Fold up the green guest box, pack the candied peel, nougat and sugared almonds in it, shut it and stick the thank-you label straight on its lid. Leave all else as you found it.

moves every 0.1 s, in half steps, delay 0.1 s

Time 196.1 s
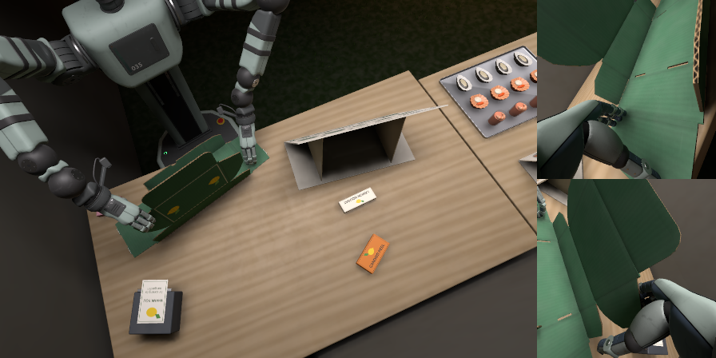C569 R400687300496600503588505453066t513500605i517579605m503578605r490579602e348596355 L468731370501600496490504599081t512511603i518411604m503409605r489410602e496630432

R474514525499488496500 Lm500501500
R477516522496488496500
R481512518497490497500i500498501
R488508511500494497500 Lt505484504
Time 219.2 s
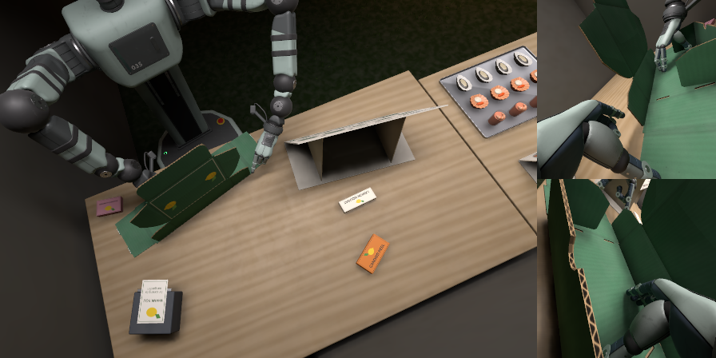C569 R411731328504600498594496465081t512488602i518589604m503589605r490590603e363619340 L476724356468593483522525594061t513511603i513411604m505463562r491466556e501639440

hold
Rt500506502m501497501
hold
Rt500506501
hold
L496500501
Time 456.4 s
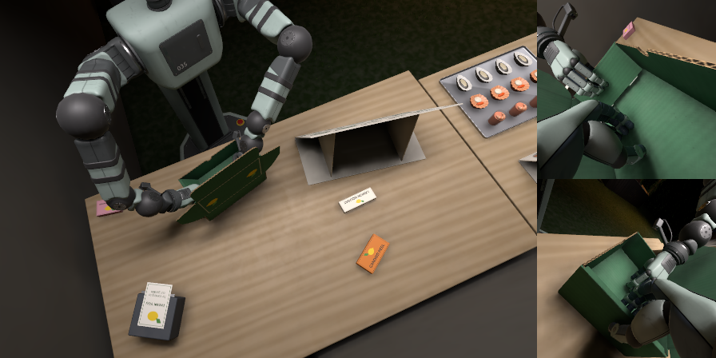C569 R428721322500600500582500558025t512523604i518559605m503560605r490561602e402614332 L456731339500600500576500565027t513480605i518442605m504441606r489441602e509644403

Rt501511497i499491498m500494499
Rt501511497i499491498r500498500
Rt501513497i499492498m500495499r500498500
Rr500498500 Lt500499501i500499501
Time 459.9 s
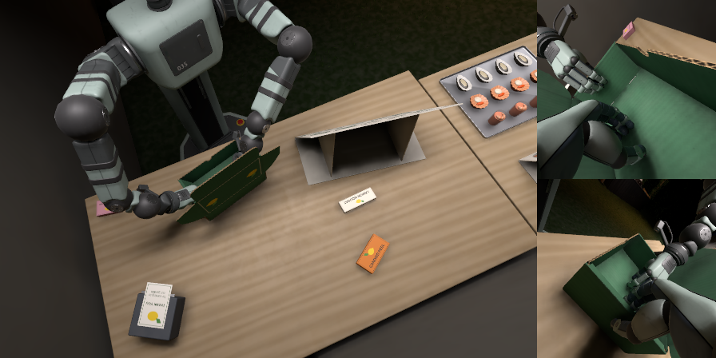C569 R427721321502600501580498560014t513528603i518554605m503555605r489555602e401615332 L456731339499600501576500565027t513480604i518441605m503441605r489441602e509644403

R496498501508500491500 Lt498499500
R498496501507502492500
R498496501507502492500
R498496501507500490500
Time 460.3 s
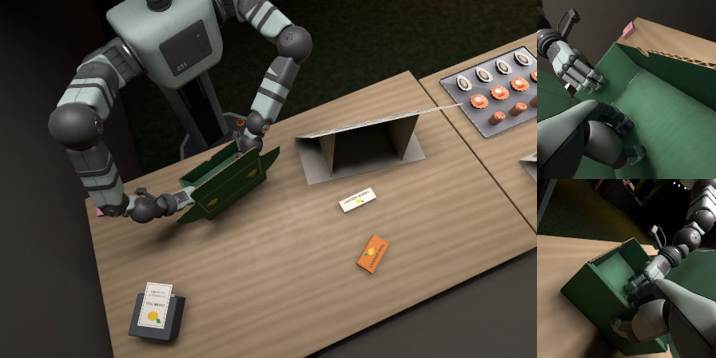C569 R427720321508600506580490559014t512528603i518554605m503554605r489555602e397617329 L456731339500600501576500565027t513481605i518441605m503441605r489441602e509644403

R498496501507500490500
hold
hold
hold
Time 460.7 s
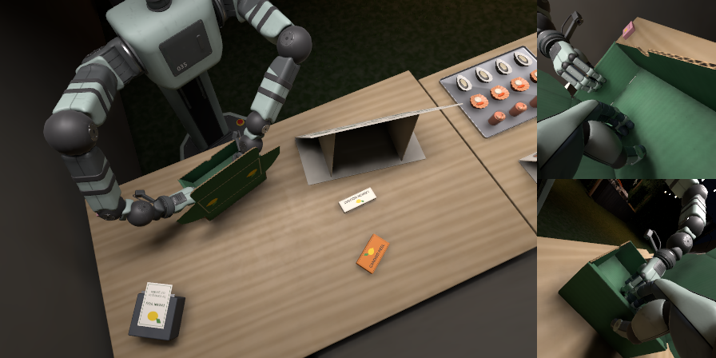C569 R427720321513599510580484558013t512528603i518553605m503554605r489554602e393620327 L456731339500600501576500565027t513481605i518441605m503441605r489441602e509644403

hold
hold
Lt498498499m500496502
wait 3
Rt503519493i499486495m500492497r501497499
Rt504530485i499480491m500488495r501495498 Lt501501501
Rt505532484i499479491 Li500499501
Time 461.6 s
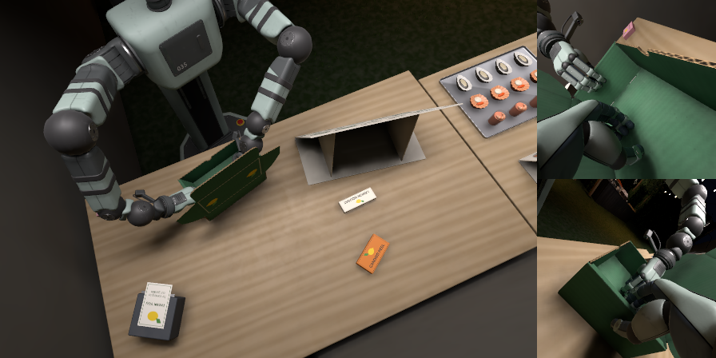C569 R427720321513599510580484558013t512528604i518553605m503554605r490554602e393620327 L456731339499600501576500565025t511479604i518442605m503441605r489441602e509644403

Rt505533483i498479491m501488495 Lt502501501
Lt502502501
Rt505533482
Ri497479490
Lt502503500
Lt503503500i500498500
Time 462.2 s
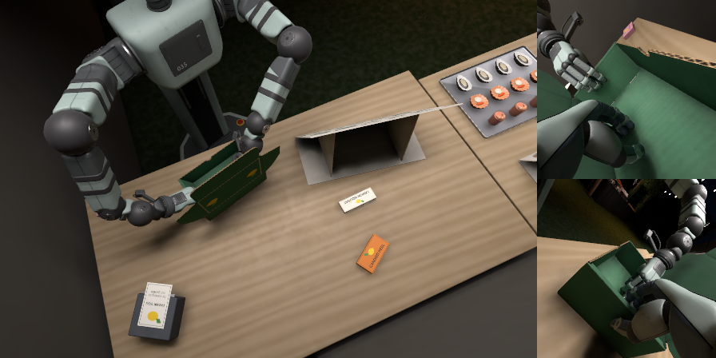C569 R427720321513599510580484558012t512528604i519552605m504553605r490553601e393620327 L456731339499600501576500565024t511479605i518442606m504441605r489441602e509644403

Lm499495502
Lt502502500
Li499498500
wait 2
Lt500501501
Lm500494502
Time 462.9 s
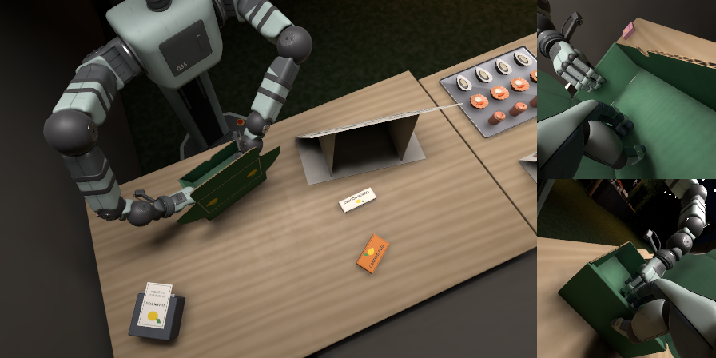C569 R427720321513599510580484558012t512529604i517552605m504553605r490553601e393620327 L456731339500600501576500565027t513480605i517441605m503441605r489441602e509644403

hold
Li501498500
hold
Li501499500
Rt507532482m500488494 Lt499502500
Li500501500
R500496503502500496500
R498496501507500492500 Li500502501
R498496501508500491500 Lt498502500
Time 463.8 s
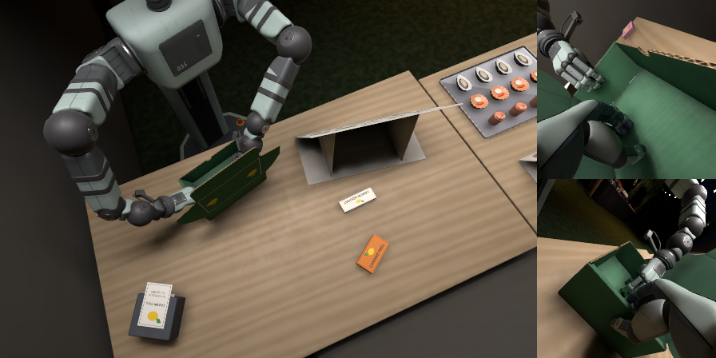C569 R427720321514598511579483558012t512529604i517552605m503553605r490553601e392620327 L456731339500600501576499565027t514480605i518440605m503441605r489441602e509644403

R497494500507500490500 Li500502500
R498494501507500490500
R498494501507502490500 Lt499500500m499495501
R497494500507502490500
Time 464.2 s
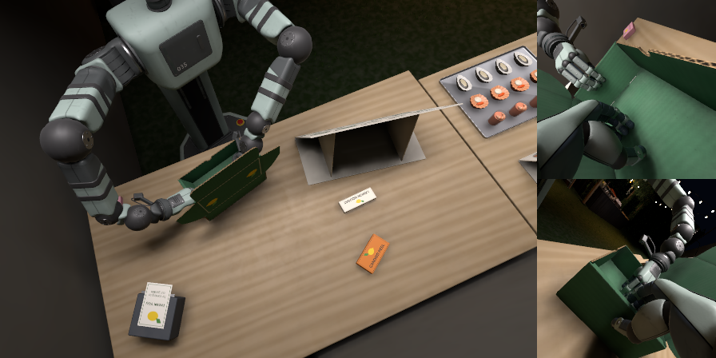C569 R427720321520597517578474558011t512529603i517552605m503553605r490554601e388624325 L456731339499600501576500565028t512481605i518441606m503441605r489441602e509644403

R497494500508500491500 Li499502500m500496501
R500492500507500492500
R498492501506500491500 Lt500499500
Rt506530484m501487494
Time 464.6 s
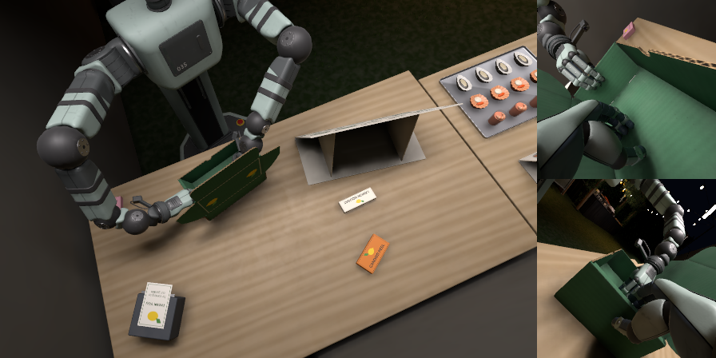C569 R427720321526594522576466556010t512530603i517552605m503553605r490554601e383628323 L456731339499600501576500565028t512481604i518441605m503440605r489441602e509644403

Lm500497502
hold
Lt500498500m500498502
hold
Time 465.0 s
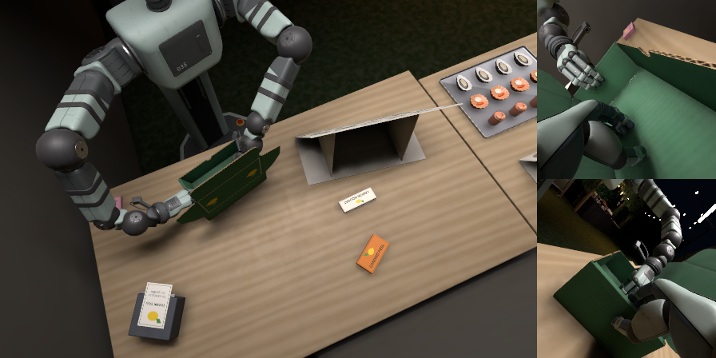C569 R427720321528593523575464556010t513530603i517552605m504552605r490554601e382630323 L456731339499600501576500565028t512482605i518441605m503440605r489441602e509644403

hold
R500496500499502498500t505524489i500484493m500491495r500497499 Lt500497500
R500498500497502500500t504518493i500487495m500492496
R501498502493502508500t503514495i500489496m500493497r500498500 Lm500498501
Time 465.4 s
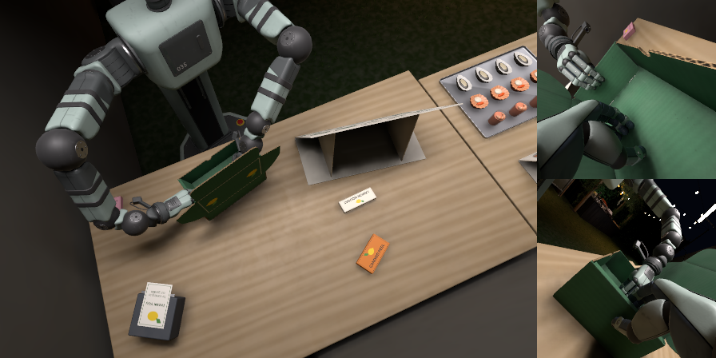C569 R427720320528593522575464555010t513530603i517552605m504552605r490554601e382630323 L456731339499600501576500565028t512481605i517441606m503440606r489441602e509644403

R504500502488500517500t503512496i499491497m500494497 Lm500499501
R505502504484500522500t502510497i499492497 Lt500497499
R505502504481500524500t502509498m500495498
R504506505481500524500t502509498i499494498 Li501500499m500500501
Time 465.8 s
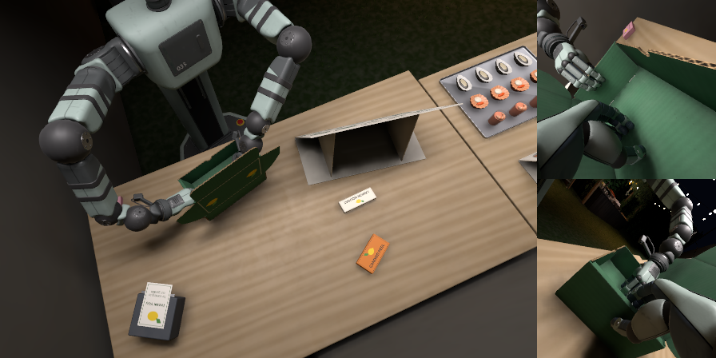C569 R427720321519597514578476558011t513528604i518551605m504552605r490553602e389623325 L456731339500600501576500565027t512481605i517442606m503440606r489441602e509644403

R502508503482502526500t502509498m500497499
R501510502482502526500t501509497i500496499m500498499 L505518506t500501500m500500501
R500510500484500522500r499500500 Li500499500
R498510501491500514500t501508497 Lt500502501i500499501
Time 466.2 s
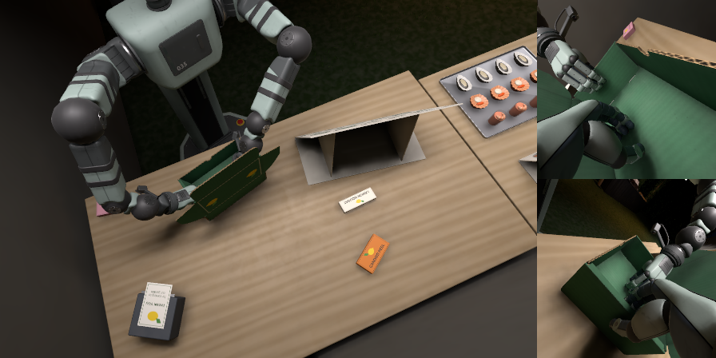C569 R427720321502600501581498559012t513527604i517551604m504552604r490552601e401615332 L456731339499600500576500565025t512478604i518442605m503440605r489441602e509644403

R497508500t501508498 Lm500501501
Rm500498500 Lt500503501
hold
Rt501512496i499493498m500497499 Lt500504501m500501501
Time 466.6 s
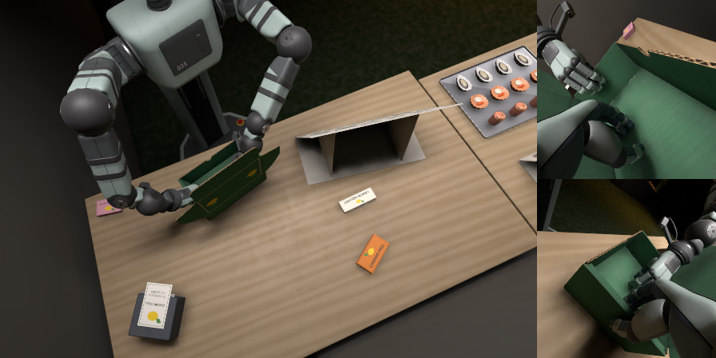C569 R427720321496600497580505559012t513527604i518551605m504552604r489553601e405613334 L456731339499600500576500565025t513478604i518442605m503440605r489441602e509644402

R497508500t502525489i499486494m500493497r501497499 L506518508
R498508501t505537479i499478490m500488495r501495499 Lm500502501
Rt505538477i499477489r501495498 Lt500504501
Rm501488495 Lt500505501
Rr500495499 Li499498500
Rr500496499
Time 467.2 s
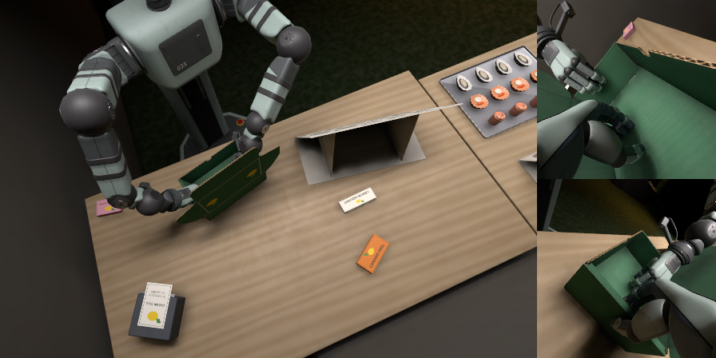C569 R427721321496600496580505560010t513528604i518550604m503552604r490551601e405613334 L456731339499600500576500565025t513479605i518442605m503441606r489441602e509644402

R497506500503502498500m500488495
R496506501507502492500 Lt500505501
R497504500508500491500r501495498 Lt500506500i501500500
R497504500510500490500 Li501501500
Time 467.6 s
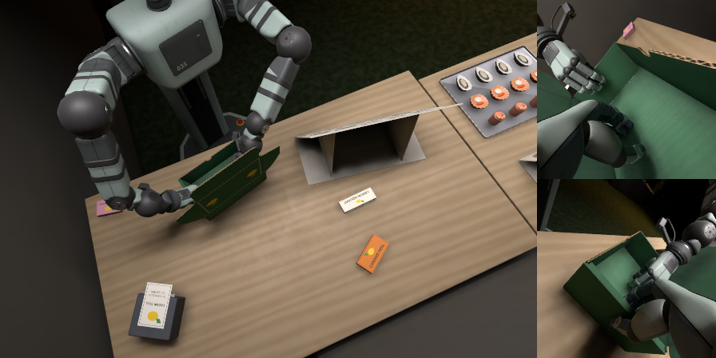C569 R427721321499600499581502559009t513529604i519550604m504551604r490551601e403614333 L455731339499600500576500565026t513479605i517440605m503441606r489441602e508644402

R498502501509500488500 L507516510
R498502501509500488500
R498500501509500488500 L507518510
R500498503509500488500t504533479i498479489m500489495r500495498
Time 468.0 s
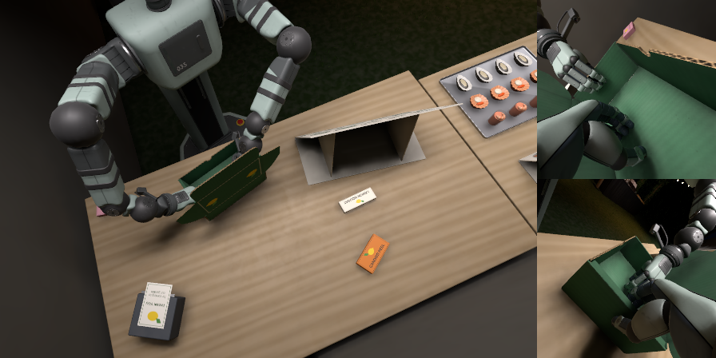C569 R427721320507600505580492559003t514533602i519548604m504549603r491550601e397617329 L455731339499600500576500565028t513483604i518441605m504442605r489441602e509644403

Lt500501501m499499501
hold
Lt501500501
Lm500499500
